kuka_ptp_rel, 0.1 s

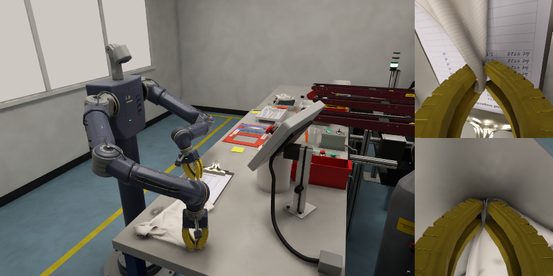R joints 75 52 -91 61 -119 91 53, 650 -550 863, -3 -1 -100, -94 -33 3, 3. L joints 64 1 -84 101 87 -122 37, 512 -136 901, 34 -4 -94, -93 12 -34, 1. Camera 973 -1339 1661, -29 88 -38, 95 31 -3

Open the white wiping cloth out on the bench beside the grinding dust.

R: GRIP(19.6)
L: GRIP(1.0)
